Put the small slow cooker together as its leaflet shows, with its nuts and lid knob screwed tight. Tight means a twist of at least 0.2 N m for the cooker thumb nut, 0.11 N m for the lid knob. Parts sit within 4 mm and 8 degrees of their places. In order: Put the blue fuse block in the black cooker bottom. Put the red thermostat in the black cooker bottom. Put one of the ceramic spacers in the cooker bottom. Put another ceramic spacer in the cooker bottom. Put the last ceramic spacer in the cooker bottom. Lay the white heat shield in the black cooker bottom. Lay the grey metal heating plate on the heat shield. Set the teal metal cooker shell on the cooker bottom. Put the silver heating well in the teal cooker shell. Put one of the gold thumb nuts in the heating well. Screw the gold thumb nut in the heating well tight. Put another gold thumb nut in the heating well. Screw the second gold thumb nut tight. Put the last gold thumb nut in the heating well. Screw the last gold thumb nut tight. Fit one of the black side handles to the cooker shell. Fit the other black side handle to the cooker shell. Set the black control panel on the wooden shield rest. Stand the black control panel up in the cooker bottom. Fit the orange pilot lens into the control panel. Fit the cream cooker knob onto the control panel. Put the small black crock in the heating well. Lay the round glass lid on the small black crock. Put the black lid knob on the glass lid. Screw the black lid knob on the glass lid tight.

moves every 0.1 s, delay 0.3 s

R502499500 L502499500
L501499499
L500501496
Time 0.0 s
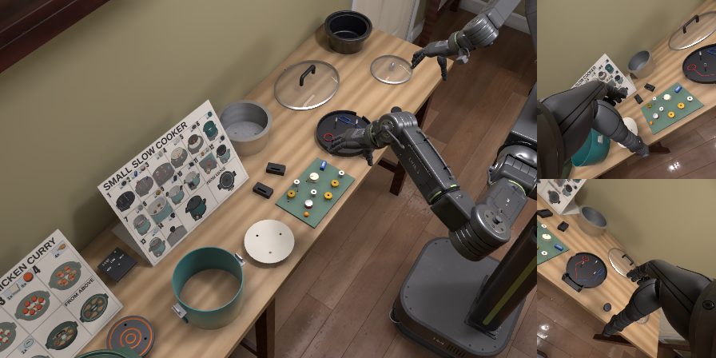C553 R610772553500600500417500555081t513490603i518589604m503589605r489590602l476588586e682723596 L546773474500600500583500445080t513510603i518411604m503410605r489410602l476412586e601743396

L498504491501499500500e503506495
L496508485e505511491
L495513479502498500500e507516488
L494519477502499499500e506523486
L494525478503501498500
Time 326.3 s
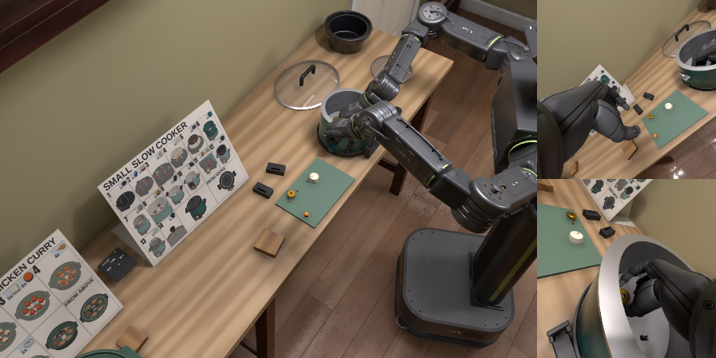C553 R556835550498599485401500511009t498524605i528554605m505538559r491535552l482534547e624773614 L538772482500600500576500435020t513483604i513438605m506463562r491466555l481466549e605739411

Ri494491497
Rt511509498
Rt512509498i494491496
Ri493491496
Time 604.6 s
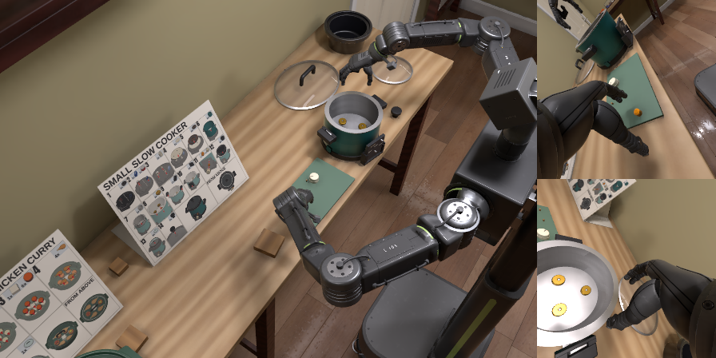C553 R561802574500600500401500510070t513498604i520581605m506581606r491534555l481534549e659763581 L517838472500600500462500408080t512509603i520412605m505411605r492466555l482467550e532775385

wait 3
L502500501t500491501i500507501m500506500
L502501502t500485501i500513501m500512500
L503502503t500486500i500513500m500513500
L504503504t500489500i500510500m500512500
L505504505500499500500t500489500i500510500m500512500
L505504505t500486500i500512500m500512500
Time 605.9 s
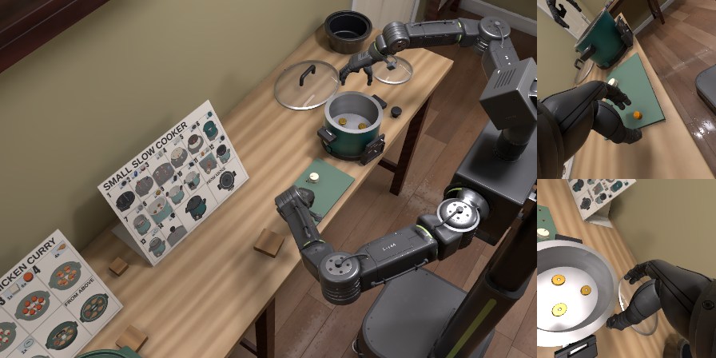C553 R561802574500600500401500510070t513498604i520581605m506581606r491534555l481534549e659763581 L518840475500600500462500407036t512484605i520436606m505435605r492466555l482467550e531776387

L503506502t501492498i500506499m500503499r500500499l500500499
L503505501t500499500i500502500m500501500r500499500l501500500e497499507
L502505500t501494499i500504499m500504499r500500499l500500499
L501504500500500500500t500503501i500499500m500500501r500500501l500500501
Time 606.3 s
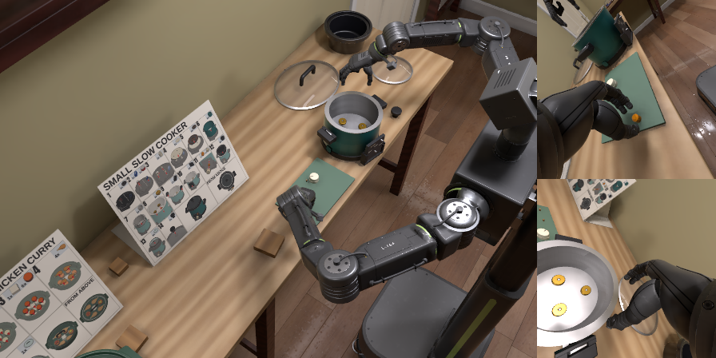C553 R561802574500600500401500510070t513498604i520581605m506581606r491534555l481534549e659763581 L519842476500600500462500407026t512480605i520442606m505441605r492466555l482467550e531777388

L501504500
L501503500
L501504500
L501504499i500499500
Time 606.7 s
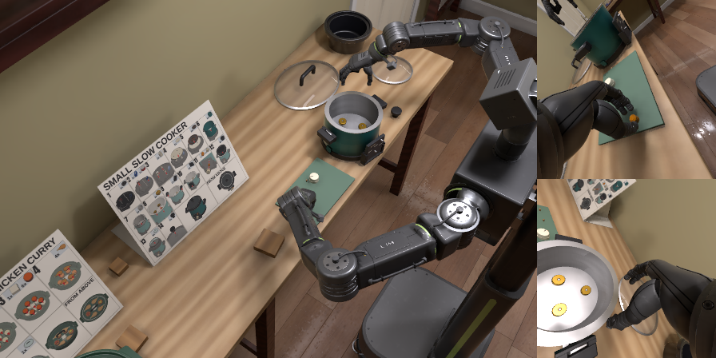C553 R561802574500600500401500510070t513498604i520581605m506581606r491534555l481534549e659763581 L519844476500600500462500407020t513477604i520444605m505443605r492466555l482467550e531776389

L501504499
L501503500
L501503500
L501503500
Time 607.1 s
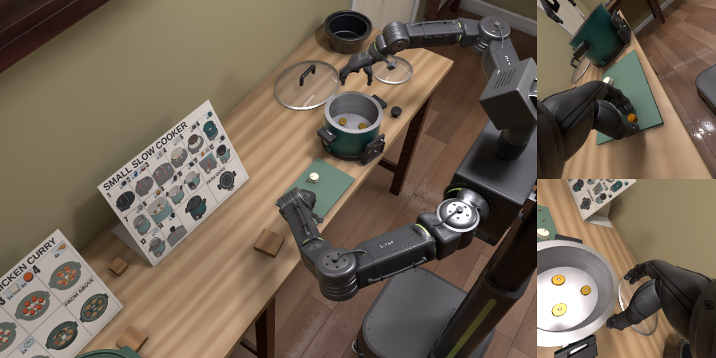C553 R561802574500600500401500510070t513498604i520581605m506581606r491534555l481534549e659763581 L519846476500600500462500407024t513479605i520443605m505442606r492466556l482467550e530777389

hold
hold
hold
hold
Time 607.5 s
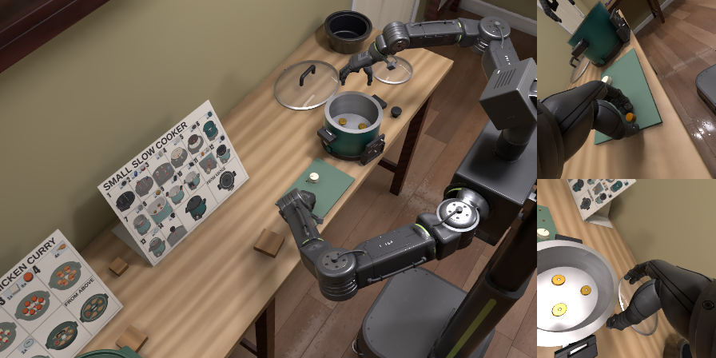C553 R561802574500600500401500510070t513498604i520581605m506581606r491534555l481534549e659763581 L519847476500600500462500407024t513479605i520442605m505442606r492466556l482467550e530777390

Lt500494500i500504500m500505500
hold
Li500504500m500506500
Lt500495500i500504500m500506500
Lt500495500i500504500m500506500
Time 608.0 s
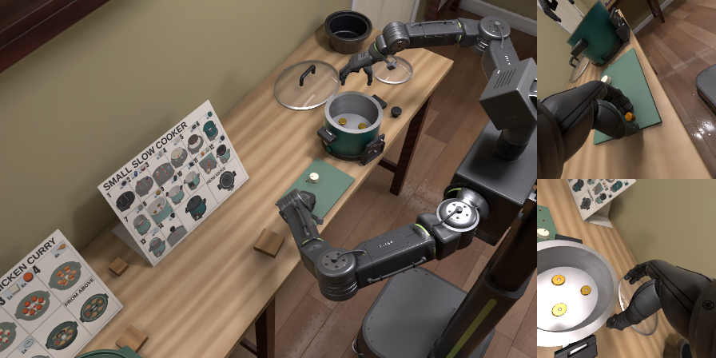C553 R561802574500600500401500510070t513498604i520581605m506581606r491534555l481534549e659763581 L519847476500600500462500407017t513475605i520445605m505446606r492466556l482467550e530778390

Li500504500
Lt500498499i500501500m500502499
Lt500494498i500501500m500504498r500500499l500500499
Lt501489496i499503499m500506497r500500497l501500498
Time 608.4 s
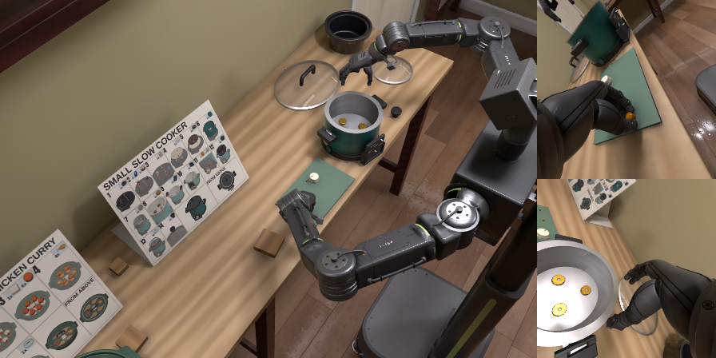C553 R561802574500600500401500510070t513498604i520581605m506581606r491534555l481534549e659763581 L519847476500600500462500407009t513472605i520449605m505451606r492466556l482467550e530778390

Lt501486495i499505498m500507496
Ll501500498
Li499506498m500508497r500500498l501500498
Lt500492498i499504499m500506498r500500498
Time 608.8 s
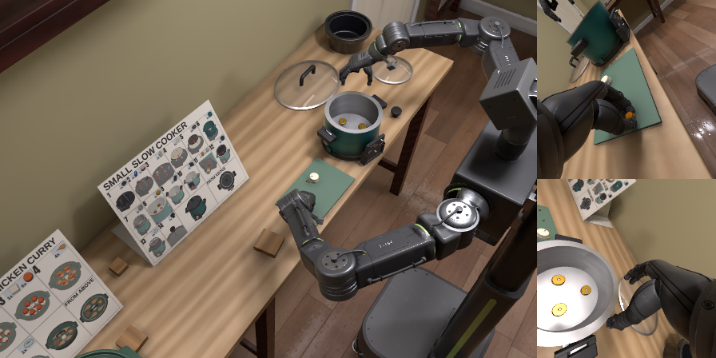C553 R561802574500600500401500510070t513498604i520581605m506581606r491534555l481534549e659763581 L519847476500600500462500407006t513470604i520450605m505451605r492466554l482467549e530778390

Lr500500498l500500498
Lr500500498l500500498
Lr500500498
hold
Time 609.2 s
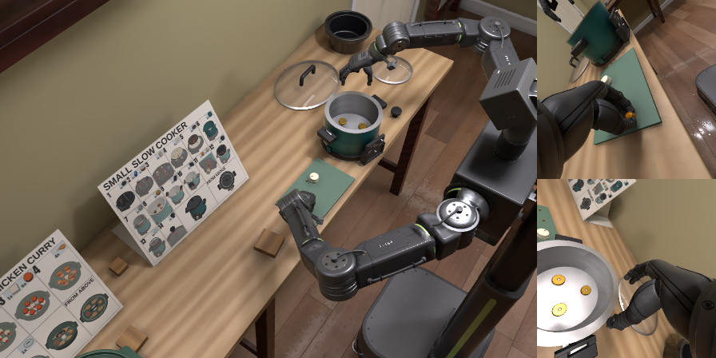C553 R561802574500600500401500510070t513498604i520581605m506581606r491534555l481534549e659763581 L519847476500600500462500407007t513470604i520450605m505451606r492466552l483467547e530778390

R502499498 L503493502i500503499r500499498l500499498
R503499497500498500500 L508483507
R505499494500497499500 L517473518501500501500
R507499492500495499500 L528469532502500502500
R509498489500494498500 L539469543503501503500t499491497r500499499l500499499
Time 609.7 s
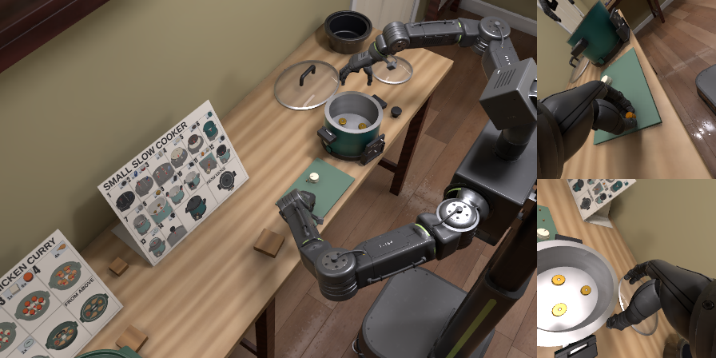C553 R561802574500600500400500510070t513498604i520581605m506581606r491534555l481534549e659763581 L520846477500600500462500407007t513470605i520450605m505451606r492466549l482467544e530777390

R512498485501493498500 L547473549503501503500e488485535
R514497481501492498500 L552478550504501504500
R515497478501491498500 L556483549506501505500
R516497477500491498500 L559488546508501508500t500490497r499499499
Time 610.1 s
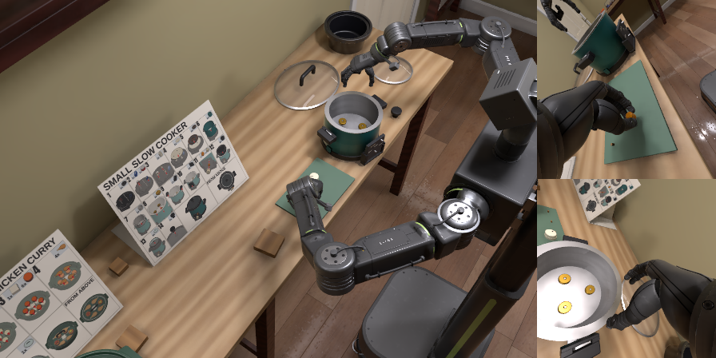C553 R563802571502600500400502505070t513498604i520581605m506581606r491534555l481534549e660763581 L528837487498600502462501407007t513470605i520450605m505451606r492465548l482466543e528773396

R517497476500491497500 L561491543511502510500t500489497i499504499m499507497
R517497476500491497500 L561494538514503513500t501488495i499505498
R517497476500491497500 L559497533517503516500
R517497476500491497500 L553499527519503517500t500489496
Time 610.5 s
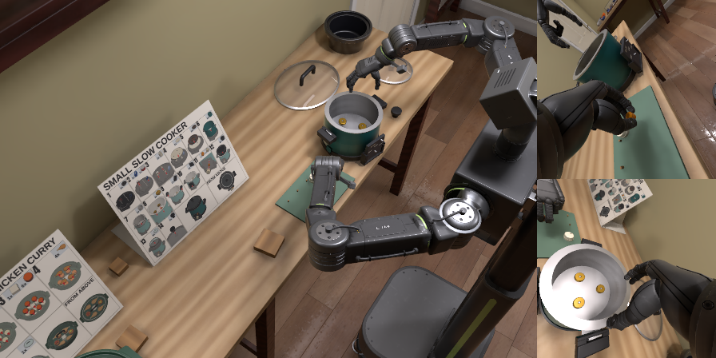C553 R568801565504600502400504495070t513498604i520581605m506581606r491534555l481534549e663763581 L545832503491599507461503408007t513470604i520450605m505451606r492464547l482465543e525770410

R517497476500491497500 L546500521520503518500t500489496
R517497475501491497500 L540501516520503518500
R517497475501491498500 L536501512520503519500t500488496m500508496
R517497475500491498500e504495499 L532501510520502519500e510540521
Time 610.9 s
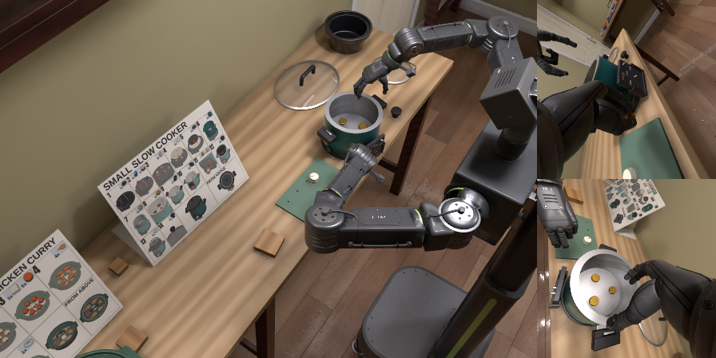C553 R573800558507600502401507486070t513498604i520581605m506581606r491534555l481534549e665763581 L562831514475594523457511410006t513469604i520450605m504451606r491464547l482465543e525778421

R517497476500491497500 L529502508520502519500
R517497476500491497500 L526502507519503519500
R517497476500491497500 L524502507519503519500
R517497476500491497500 L523502506519503519500
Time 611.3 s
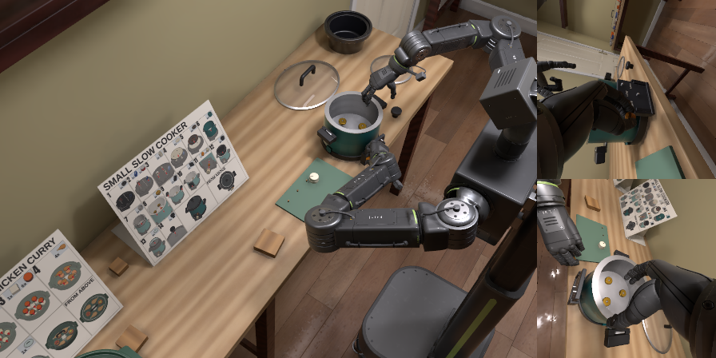C553 R579800550509600504403509476070t513498604i520581605m506581606r491534555l481534549e667762581 L572831519458580542451519415006t513470604i520450605m504452605r491464547l482465543e527791428

R517497475500491497500 L522502506519503519500
R517497475501491497500 L520502506519503519500e516530510
R516497475500491497500 L518502507519503519500e516526510
R515497477500491498500 L517503507519503519500e515523510
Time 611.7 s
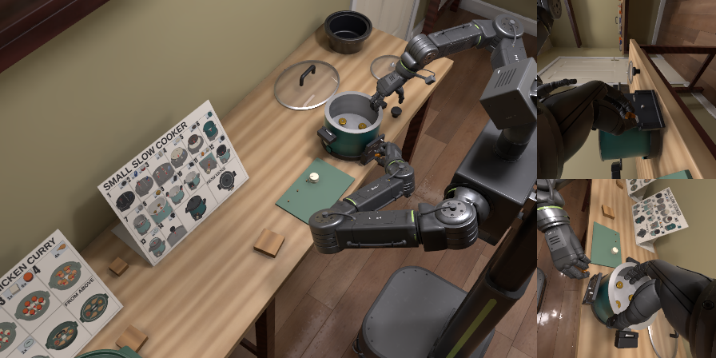C553 R584799543511599505406512467070t513498604i520581605m506581606r491534555l481534549e668761581 L579832522445560558444525421006t513470604i520451605m504452605r491464547l482465543e532803432

R514497479500492498500 L516503508519503519500t500489497m500507497e515521509
R512498482500493498500 L514502509519503519500t500492498i499503499m501505498e514518509
R510498486501494498500 L511502512518503519500e512514510
R508499489500495498500 L505501513516503517500e509508511
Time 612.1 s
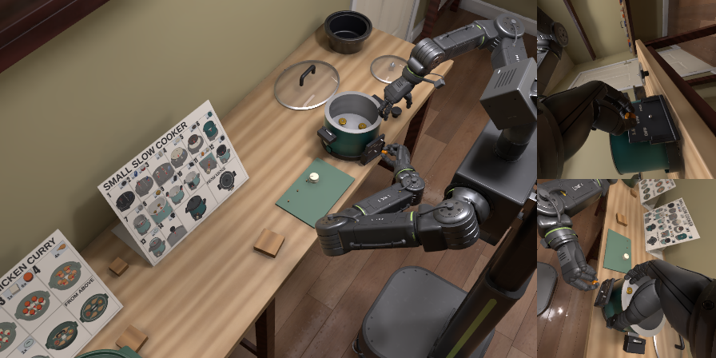C553 R589798536513599507410515458070t513498604i520581605m506581606r491534555l481534549e668760580 L585832525437534570436528428006t513470604i520451605m504452605r491464547l482465543e537811436

R505499492500496499500 L500501515513502513500t500491497
R503499494500497499500 L496500513508502508500
L497500509504501504500
hold
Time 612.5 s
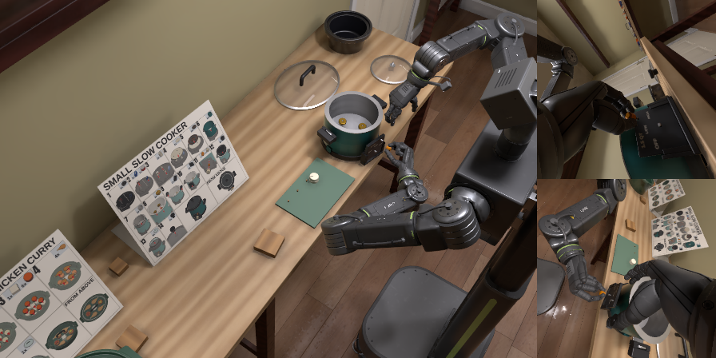C553 R592798532515599509414517452070t513498604i520581605m506581606r491534555l481534549e667759580 L588832529435508576428527436007t513470605i520450605m506451606r491464547l482465543e540814439

R501499498
hold
hold
hold
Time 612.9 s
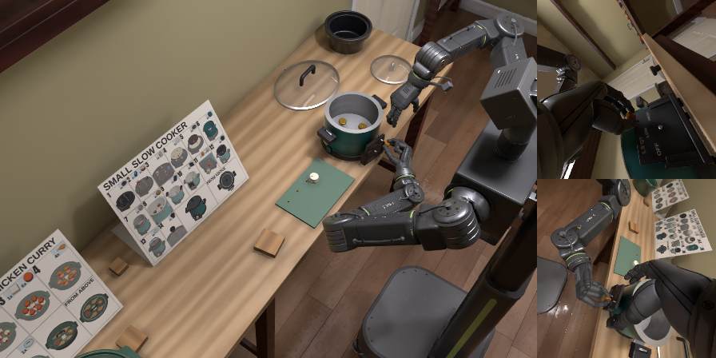C553 R593798531515598509415517451070t513498604i520581605m506581606r491534555l481534549e667759580 L587832532436500576426526438007t513470604i520450605m506451606r491464547l482465543e541814440

hold
L500499498
R499500498 L499499497
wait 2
R500499498
hold
Lm499506497
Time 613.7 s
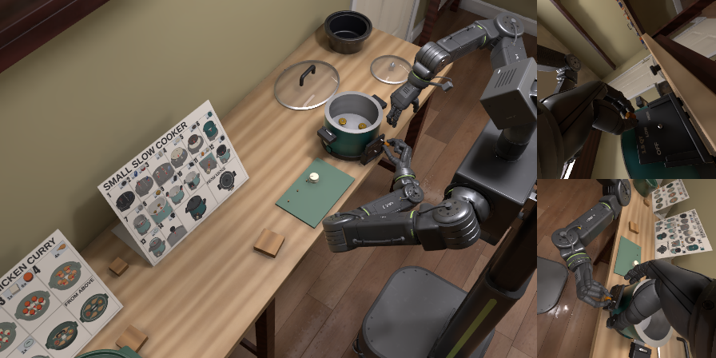C553 R593798531515598509415517451070t513498604i520581605m506581606r491534555l481534549e667759580 L586832532436501576426526438007t513470604i520450605m506451606r491464547l482465543e541814440

hold
hold
hold
hold
hold
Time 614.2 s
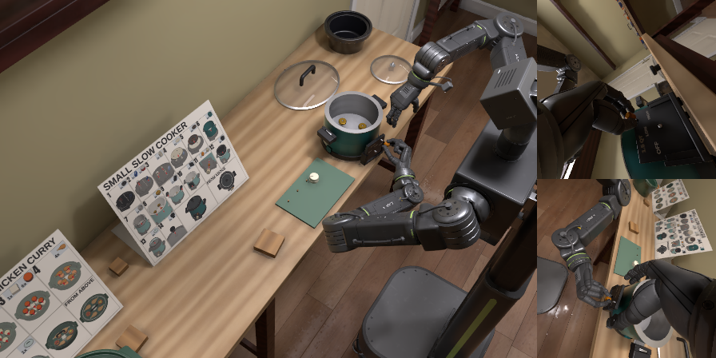C553 R593797531515598509415517451070t513498604i520581605m506581606r491534555l481534549e667759580 L586832532436501576426526438006t513470604i520450605m505452605r491464547l482465543e541814440

L500500500501499501500
L498500502503499502500
L497500503503498502500
L497499504503499502500
L497499503502499502500
L498499502
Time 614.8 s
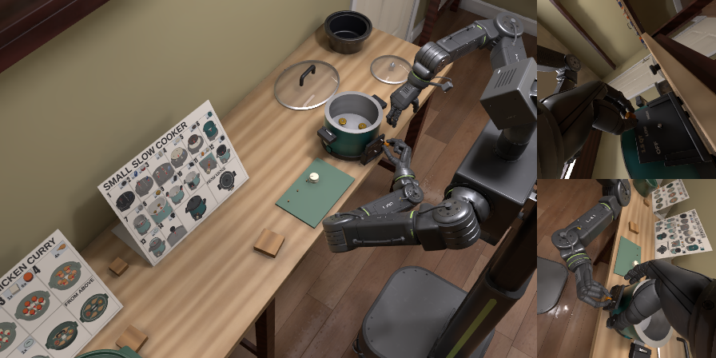C553 R593797531515598509415517451070t513498604i520581605m506581606r491534555l481534549e667759580 L586832533435499576427526437006t513470604i520450605m505452605r491464547l482465543e541815440

L498499501
L499499501
L499499501
L499499501
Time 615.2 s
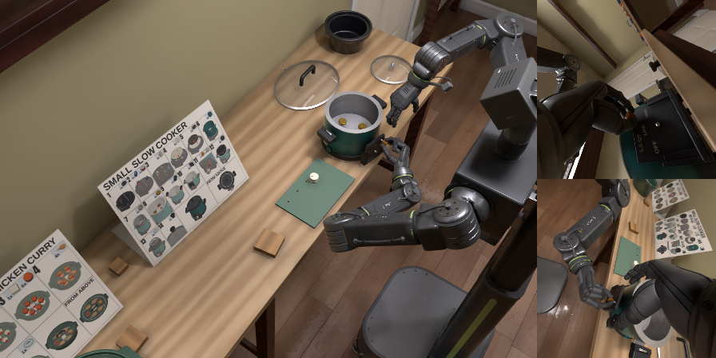C553 R593797531515598509415517451070t513498604i520581605m506581606r491534555l481534549e667759580 L585832534434496575427526437006t513470604i520450605m505452605r491464547l482465543e541815441

hold
hold
L500500499
hold
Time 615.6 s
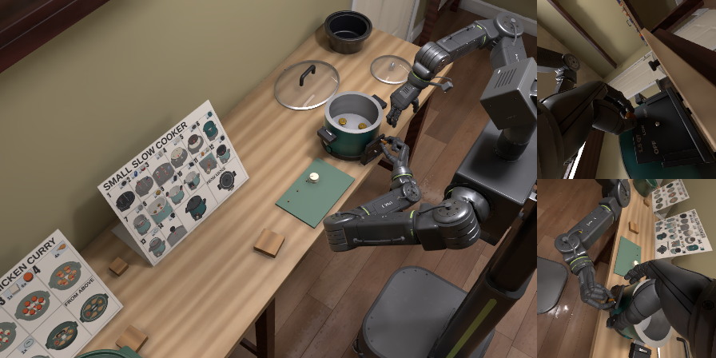C553 R593797531515598509415517451070t513498604i520581605m506581606r491534555l481534549e667759580 L584831535434496575427526437006t513470604i520450605m505452605r491464547l482465543e541815441

hold
L499499499
L498499500
L498499501
L497499502
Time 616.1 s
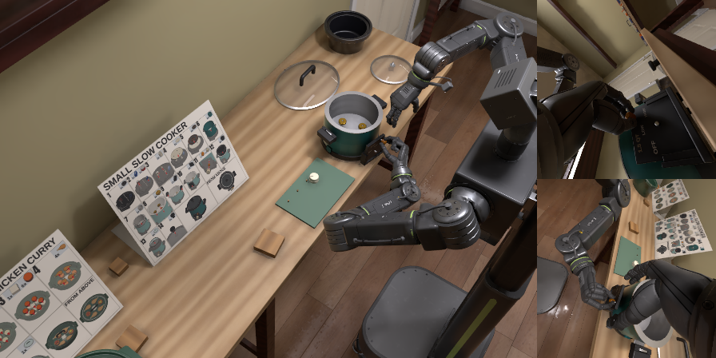C553 R593797531515598509415517451070t513498604i520581605m506581606r491534555l481534549e667759580 L584832535434496575427526437006t513470604i520450605m505452605r491464547l482465543e541815441

L497499502500500499500
L497499502
L498500502
hold
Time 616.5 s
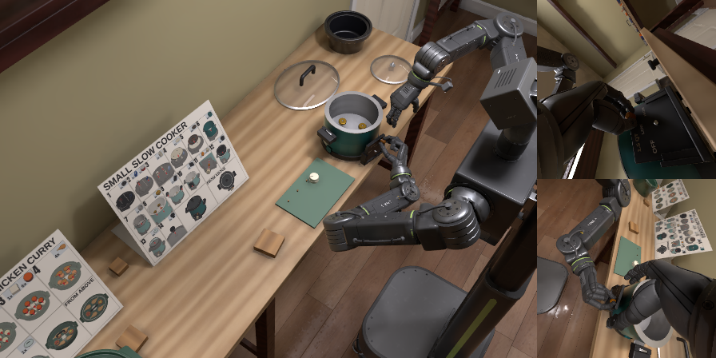C553 R593797531515598509415517451070t513498604i520581605m506581606r491534555l481534549e667759580 L583831535434496575427526437006t513470604i520450605m505452605r491464547l482465543e541814441

Lt501490497m500506497
Lt501488496m500507497
Lt501487495i500504499m500508496
L500500499
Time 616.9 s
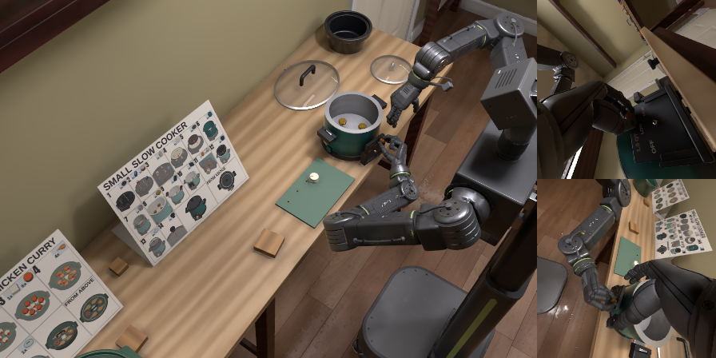C553 R593797531515598509415517451070t513498604i520581605m506581606r491534555l481534549e667759580 L583831536434496575427527437006t513470604i520451605m505452605r491464547l482465543e541814441

hold
Li499504499
hold
hold
hold
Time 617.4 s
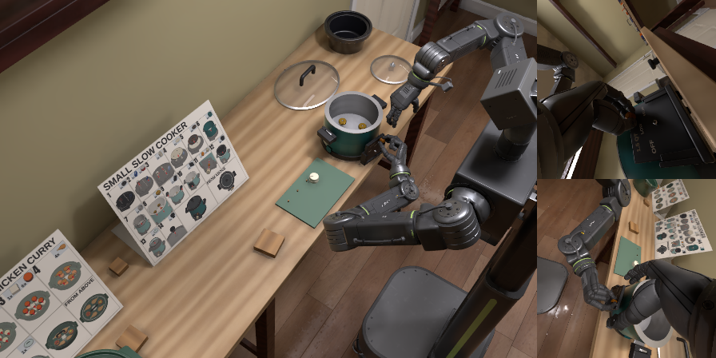C553 R593797531515598509415517451070t513498604i520581605m506581606r491534555l481534549e666759580 L583831536434496575427527437006t513470604i520451605m505451605r491464547l482465543e541814441

Lt501492497i499502499m500506497
Lt500498500i500501500m500501500
Lt500501500i500499500m500499500
Lt500501500i500498500m500499500
Lt500502500i500498500m500498500
Lt500503500i500497500m500498500
Lt500506500i500493500m500493499r500500501l500500501
Lt500507500i500492500m500493499r501503503l501502502
Lt500507500i500493500r500502505l500502504
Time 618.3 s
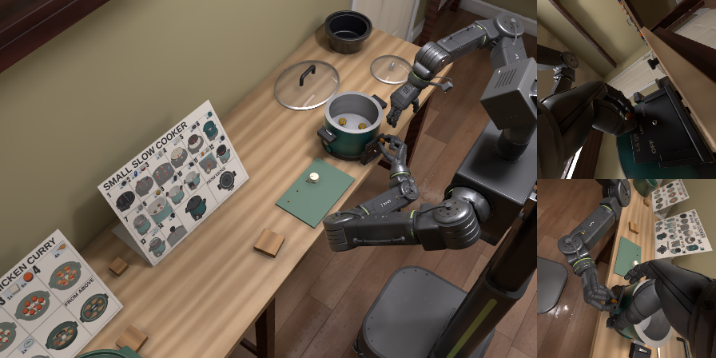C553 R593797531515598509415517451070t513498604i520581605m506581606r491534555l481534549e667759580 L583831536434497575427527437010t513472604i520449605m505449606r491464547l482465543e541814441

Lt500506500i500495501m500499500r500501503l500501503
Li500500501r500500502l500500502
Li500503500r500500502l500499503
hold
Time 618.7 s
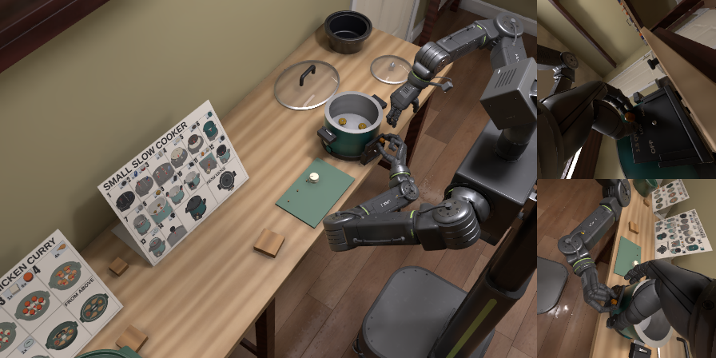C553 R593797531515598509415517451070t513498604i520581605m506581606r491534555l481534549e667759580 L583832536434497575427527437024t512478604i520441605m505442605r492466551l482467546e541814441

Lt500502501i500501500r500500504l501500503
R500499499 L502499496t501496500i500502500m500502500r500500502
R499500501500502500500 L508497487499500499500t501491498i499503499m500504499r500499500l501500499
R496500504500503501500 L512493478496500497500t501489498i499505499m500504499r500500497l500500498
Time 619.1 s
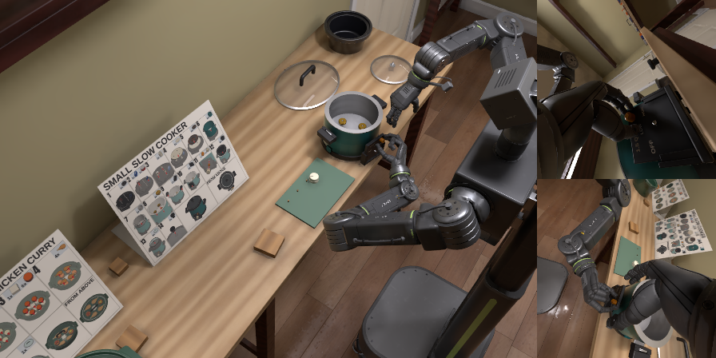C553 R593797531515598509415517451070t513498604i520581605m506581606r491534555l481534549e667759580 L583831536434497575427527437025t512481604i520443605m505443605r492466553l482466549e541814441

R494501508500505502500 L506486475492499491500t500501500i500499500m500498500r500500499l500501500
R491501512500507502500 L496480476488498487500m500497501r500500502l500500501
R488501517500508502500 L484478481485497483500t499505502r500500502e481477484
R485501521500510503500 L476480486483497482500r500500502l500500501
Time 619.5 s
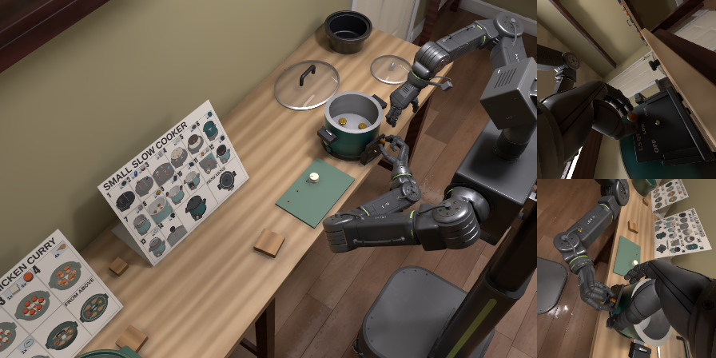C553 R592798532515599508414517452070t513498604i520581605m506581606r491534555l481534549e667759580 L585831532434500575427527437014t513473603i519446604m505446604r492466553l482467548e540815438

R483502524500510503500 L471484489483497482500
R482502526500511503500 L469487490483497482500
R482502526500510503500 L468489491483497481500
R482502526500510503500 L466490491483497481500
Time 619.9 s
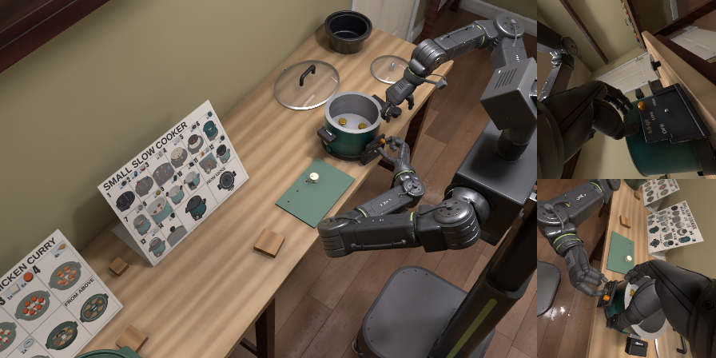C553 R588798538513599507409515460070t513498604i520581605m506581606r491534555l481534549e667761581 L580825526434524571434528430022t513478605i520443605m505443605r492466555l482467550e534807433

R482502525500510504500 L465492492483496481500e483457480
R482502526500510504500 L464493491483496481500
R482502526500510503500 L464495491483496481500
R482502526500510503500 L463496491482497481500
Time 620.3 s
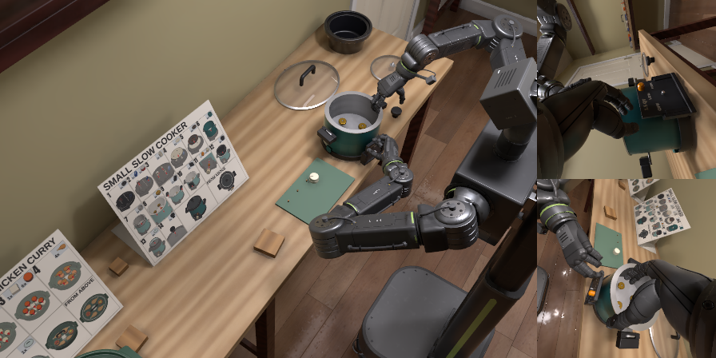C553 R582799546511599504405512470070t513498604i520581605m506581606r491534555l481534549e667762581 L570823524439549562442527423022t512478605i520443605m505443605r492466556l482467550e528795426

R482502525500510503500 L462497491482497481500
R482502525500510503500e492499500 L461498490483497480500
R482502526500511503500 L461500489483496480500
R482502526500511503500 L461501489483496480500
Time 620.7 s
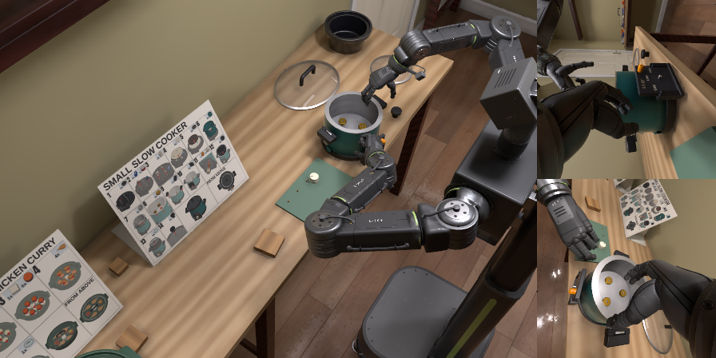C553 R576800555508600503402508481070t513498604i520581605m506581606r491534555l481534549e665763581 L559823521449571549450522416022t512478605i520443605m505443605r492466556l482467550e525782419

R482501526500511504500 L460503488483496481500
R483502526500511504500 L460505487483496481500
R484502525500510503500 L458507486483496481500
R485502522500510503500 L457511485483496481500
